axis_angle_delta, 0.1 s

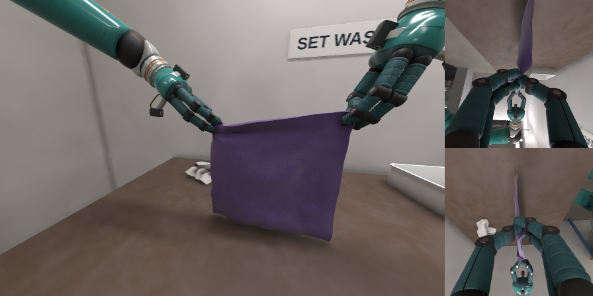R 507 -128 272, -1 38 -93, -100 -2 0, 0, tips 0 -3 144, 12 0 145, -12 6 147. L 502 126 259, 1 -76 -64, 100 1 -1, 0, tips 0 7 144, 12 -6 145, -12 -4 145. Base. Head 15 15. Camera 199 24 289, 93 25 -26, 26 -97 0

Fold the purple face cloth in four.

right position: -1.3 -0.1 -1.2; thumb: 0.0 2.1 -1.3; index: 0.0 -1.4 -0.8; middle: 0.0 -1.9 -1.0
left position: -1.3 0.0 -1.3; rotation: 0.62 -0.27 0.74 0.1; thumb: 0.0 -1.2 -0.6; index: 0.0 0.9 -0.4; middle: 0.0 0.7 -0.3
base: 0.0 0.0 0.0
